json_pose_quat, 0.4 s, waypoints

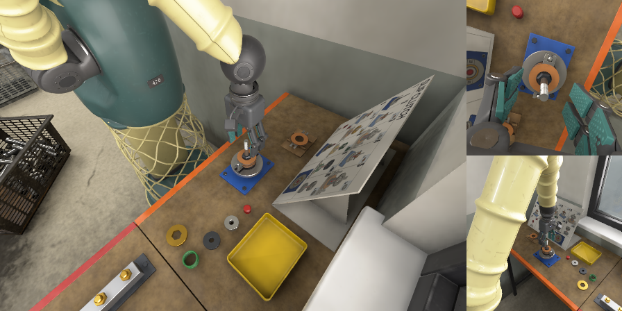R 600 22 146, 0 0 -100, -100 -3 0, 68. Base. Camera 874 -261 588, -47 40 -79, 71 70 -7
{"arm": {"position": [0.600, 0.022, 0.146], "rotation": [0.001, -0.718, 0.696, 0.002], "gripper": 0.068}, "base": [0.000, 0.000, 0.000]}

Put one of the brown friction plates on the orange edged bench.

{"arm": {"position": [0.601, 0.021, 0.093], "rotation": [0.001, -0.718, 0.696, 0.001]}}
